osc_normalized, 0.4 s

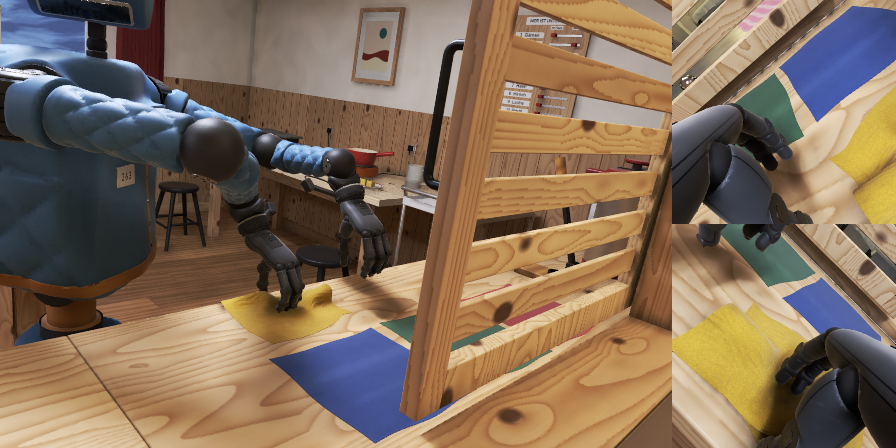R 463 -70 16, 1 0 -100, 84 -55 1, 54, tips 16 11 123, 27 82 125, 6 82 125, -16 82 121. L 613 -4 83, 0 0 -100, -71 71 0, 53, tips 17 -12 124, 27 -82 125, 6 -82 125, -16 -83 121. Camera 575 -1047 439, -1 97 -25, 99 5 12

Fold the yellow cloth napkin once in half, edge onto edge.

[0.025, -0.019, -0.008, -0.008, -0.006, 0.001, -0.88, 0.007, -0.138, -0.008, 0.007, 0.102, 0.000, 0.000, 0.130, -0.008, -0.007, 0.092, 0.000, 0.000, 0.000, 0.000, 0.000, 0.000, 0.000, -0.12, 0.000, 0.000, 0.000, 0.000, 0.000, 0.000, 0.000, 0.000, 0.000, 0.000, 0.000, 0.000]
